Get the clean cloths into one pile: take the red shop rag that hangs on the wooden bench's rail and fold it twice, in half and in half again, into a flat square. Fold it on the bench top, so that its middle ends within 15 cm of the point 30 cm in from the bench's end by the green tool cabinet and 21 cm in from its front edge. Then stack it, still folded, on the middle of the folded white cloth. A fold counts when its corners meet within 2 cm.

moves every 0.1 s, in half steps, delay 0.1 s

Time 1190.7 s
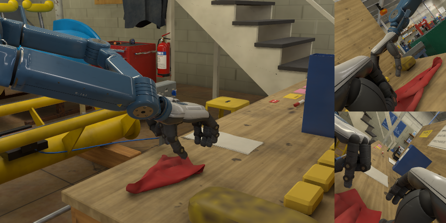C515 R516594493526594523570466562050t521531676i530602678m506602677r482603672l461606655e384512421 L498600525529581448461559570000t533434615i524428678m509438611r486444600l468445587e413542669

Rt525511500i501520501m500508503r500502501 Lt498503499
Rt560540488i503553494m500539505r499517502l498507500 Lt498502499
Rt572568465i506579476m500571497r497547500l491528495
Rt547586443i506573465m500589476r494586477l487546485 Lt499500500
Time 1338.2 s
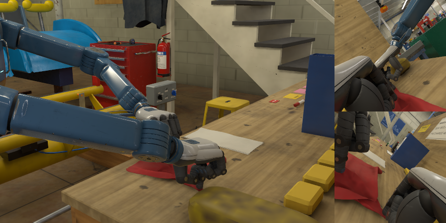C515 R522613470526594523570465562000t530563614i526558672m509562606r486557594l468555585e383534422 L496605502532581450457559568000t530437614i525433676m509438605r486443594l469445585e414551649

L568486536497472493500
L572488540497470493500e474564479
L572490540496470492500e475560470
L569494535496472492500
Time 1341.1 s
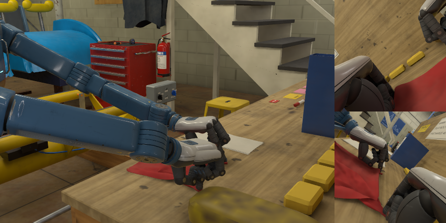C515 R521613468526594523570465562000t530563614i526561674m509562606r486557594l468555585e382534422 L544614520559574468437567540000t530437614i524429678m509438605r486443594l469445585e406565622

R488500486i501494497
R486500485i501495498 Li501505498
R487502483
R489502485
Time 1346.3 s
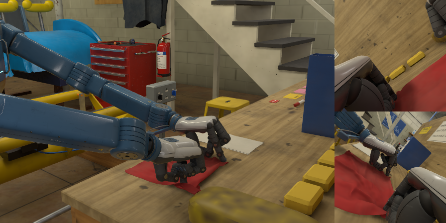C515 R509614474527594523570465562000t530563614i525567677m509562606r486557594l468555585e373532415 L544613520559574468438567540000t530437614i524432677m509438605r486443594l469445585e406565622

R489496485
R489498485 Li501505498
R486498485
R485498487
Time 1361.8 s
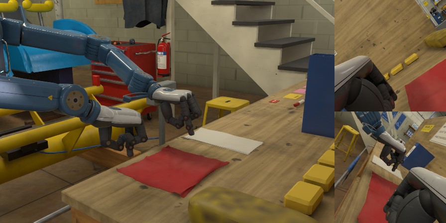C515 R470599495523596517577472557000t530563614i525566676m509562606r486557594l468555585e348519403 L517596542544585471432553550000t530437614i525433677m509438605r486443594l469445585e415537667

L435470556510508517500e499394546
L450478543508506513500
L466486527505506511500
L481494513504504508500
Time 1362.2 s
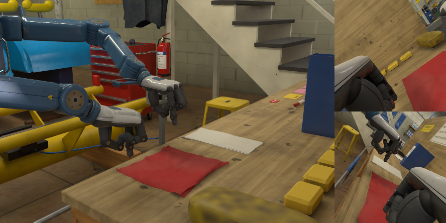C515 R470599495523596517577472557000t530563614i525566676m509562606r486557594l468555585e349518403 L504591552536590473430545555000t530437614i525433677m509438605r486443594l469445585e413520681

hold
L494496501
hold
R499496502 L498498499
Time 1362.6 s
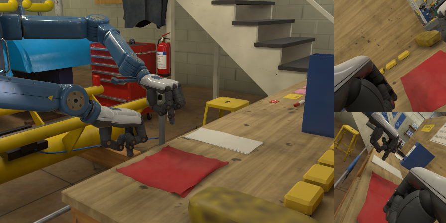C515 R470600495523596517577472557000t530563614i525566676m509562606r486557594l468555585e349518403 L502591553533591474429542557000t530437614i525433677m509438605r486443594l469445585e413515682

R515494493500498500500 L510504490497498498500
R532494483501494498500 L524510478495496494500
R546494474505490496500e526516509 L538516468495496489500
R554492470506490495500e529526511 L542518462494494488500
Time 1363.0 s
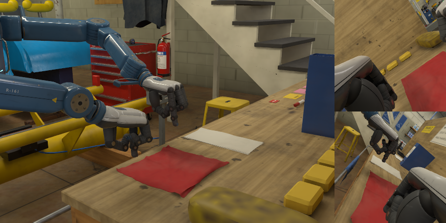C515 R474599492523596518575471560000t530563614i525566676m509562606r486557594l468555585e351518404 L506592549536589473429545555000t530437614i525433677m509438605r486443594l469445585e414519679

R557490465506490495500e531530512 L545518458492492487500
R560486464505488494500 L549518456492492484500
R566486464505488494500 L552522451492492484500
R574486459506488492500 L557526448490492483500e493598414
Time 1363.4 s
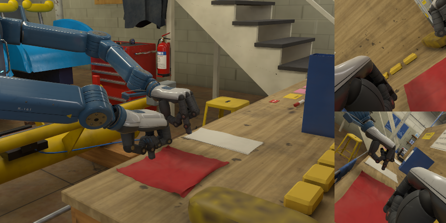C515 R488597484524594524568466565000t530563614i525566676m509562606r486557594l468555585e356523406 L518597540544585471431553550000t530437614i525433677m509438605r486443594l469445585e415533668

R579488456506486492500 L563526444490490480500e484602402
R579492466506486492500 L557526448490490480500e478600398
R577496482505488494500 L549524452490492483500
R573504508504490495500 L537522465494494488500
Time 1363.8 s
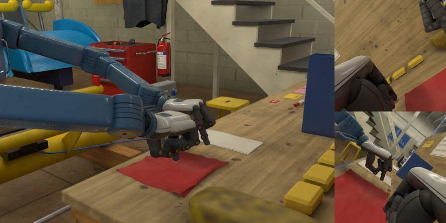C515 R506595476526591532559459570000t530563614i525566676m509562606r486557594l468555585e368530412 L533602527555578469435563543000t530437614i525433677m509438605r486443594l469445585e414550650

R570510533504492495500 L525518476
R567516548502492494500e586534565 L520512480
R565516550502492494500 L520512480
R562512547501494496500e577540575 L517514480
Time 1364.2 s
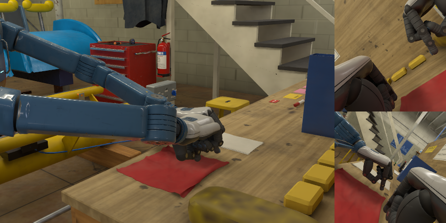C515 R522599484525589538552454573000t530563614i525566676m509562606r486557594l468555585e384538424 L539607521557576468436565541000t530437614i525433677m509438605r486443594l469445585e411557635

R554516541501496496500e569542575 L513514485
R538516537 L507514490
R522512531 L504514495
R516506526 L498514499
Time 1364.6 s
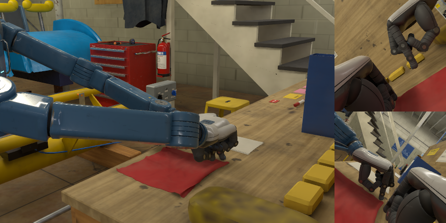C515 R532603492526588540549452573000t530563614i525566676m509562606r486557594l468555585e397545437 L543611517558575468437566541000t530437614i525433677m509438605r486443594l469445585e409560624

R512504524 L498514499e482512453
R511504523498500499500 L500510500e484506454
R508504516 L498510503i499500500e486504461
R504504508 L496510505e489506467
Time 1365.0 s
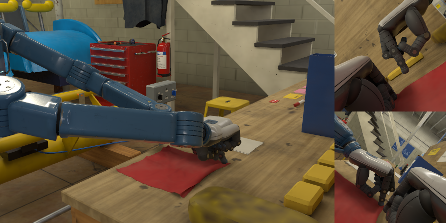C515 R536604497526588539548453574000t530563614i525566676m509562606r486557594l468555585e400547442 L544613516558575468437566540000t530437614i525431677m509438605r486443594l469445585e407562618

Le491508474
Li500503499
L498508506
Li501505498
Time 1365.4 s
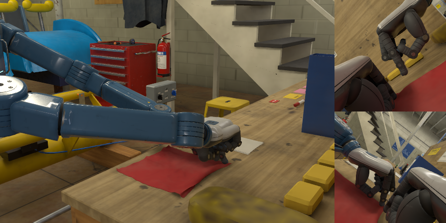C515 R536605497526588539548453574000t530563614i525566676m509562606r486557594l468555585e401547443 L544614516559575468437567540000t530437614i524429678m509438605r486443594l469445585e406562617

hold
Li501506498
Li501507498
hold
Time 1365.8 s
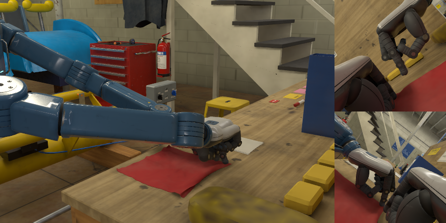C515 R536605497526588539548453574000t530563614i525566676m509562606r486557594l468555585e401547443 L544614516559574468437567540000t530437614i524429678m509438605r486443594l469445585e406562617

hold
Li501508497
hold
Li501508497
Li501509497
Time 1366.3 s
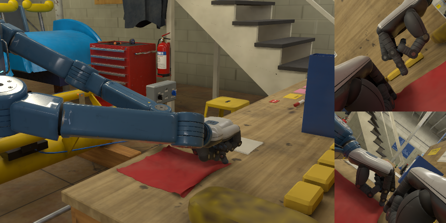C515 R536605497526588539548453574000t530563614i525566676m509562606r486557594l468555585e401547443 L544613516559574468437567540000t530437614i524429678m509438605r486443594l469445585e406562617

Li501507498
R499502504 Li501509497
R502512511 Li502509497
R506520516 Li502510497
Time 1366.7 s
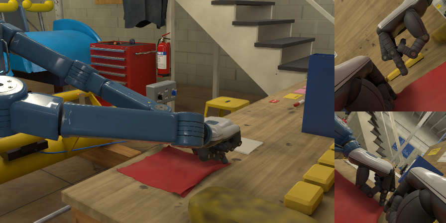C515 R536605497526588539548453574000t530563614i525566676m509562606r486557594l468555585e401547443 L544613516559574468437567540000t530437614i524430677m509438605r486443594l469445585e406562617

R506522519
R504520518 Li501510496
R501516508 Li501511496
R499510502
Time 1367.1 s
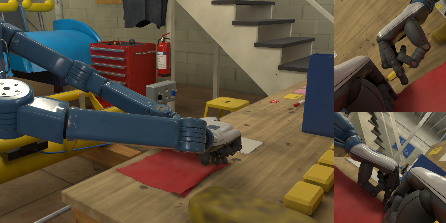C515 R538610501526588539548453574000t530563614i525566676m509562606r486557594l468555585e403550447 L544613516559574468437567540000t530437614i524430677m509438605r486443594l469445585e406562617

R496506502 Li502512496
R498506503
R499506502
R496506499
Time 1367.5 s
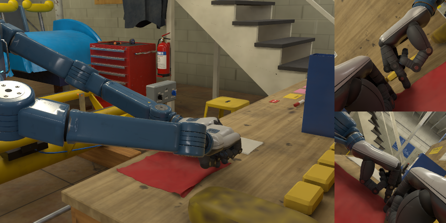C515 R538612501526588539548453574000t530563614i525566676m509562606r486557594l468555585e403551448 L544613516559574468437567540000t530437614i524431677m509438605r486443594l469445585e406562617

R487502488
R480498480i500502501
R478496476
R478498476
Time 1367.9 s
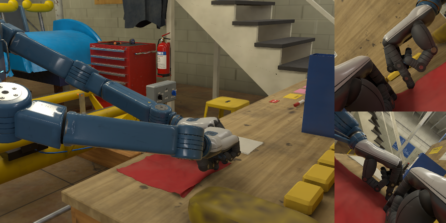C515 R535613498526588539548453574000t530563614i525567677m509562606r486557594l468555585e401552445 L544613516559574468437567540000t530437614i524432677m509438605r486443594l469445585e406562617

R478498479
R478498479e493498490
R478498479e491498491
R476498478e491500491
